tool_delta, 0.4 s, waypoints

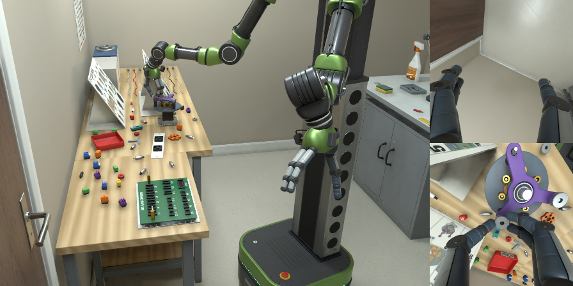R -297 698 2008, 6 100 -4, 83 -7 -56, 17, tips 0 -18 145, 12 16 146, -12 16 146. L 232 514 828, -15 88 -46, 87 33 35, 126, tips 0 75 145, 12 -74 147, -12 -74 147. Base. Camera 1654, 0 43 90, 100 -1 0

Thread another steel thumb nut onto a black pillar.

R500500502500500503485t500507498i500494498m500494498 L500500500500500500500 B500500500
